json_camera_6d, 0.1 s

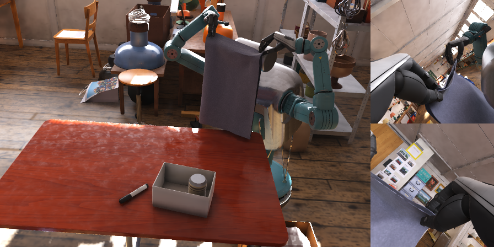R 121 -406 1568, -11 93 -35, -2 -36 -93, 1, tips 16 33 125, 23 50 126, 5 49 126. L 329 -309 1456, -71 41 57, 60 78 18, 0, tips 14 -36 126, 20 -51 126, 5 -52 126. Camera 1684, 5 -85 -52
{"right": {"position": [0.121, -0.406, 1.568], "rotation": [0.994, 0.096, -0.060, -0.021, -0.357, -0.934], "gripper": 0.001, "thumb": [0.016, 0.033, 0.125], "index": [0.023, 0.050, 0.126], "middle": [0.005, 0.049, 0.126]}, "left": {"position": [0.329, -0.309, 1.456], "rotation": [0.368, -0.467, 0.804, 0.598, 0.781, 0.180], "gripper": 0.000, "thumb": [0.014, -0.036, 0.126], "index": [0.020, -0.051, 0.126], "middle": [0.005, -0.052, 0.126]}}

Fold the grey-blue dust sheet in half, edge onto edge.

{"right": {"position": [0.104, -0.367, 1.568], "rotation": [0.989, 0.115, -0.095, -0.056, -0.309, -0.949], "gripper": 0.000, "thumb": [0.016, 0.051, 0.120], "index": [0.020, 0.039, 0.121], "middle": [0.005, 0.042, 0.123]}, "left": {"position": [0.312, -0.268, 1.455], "rotation": [0.356, -0.471, 0.807, 0.620, 0.766, 0.173], "gripper": 0.000, "thumb": [0.017, -0.058, 0.119], "index": [0.020, -0.040, 0.122], "middle": [0.005, -0.046, 0.123]}}
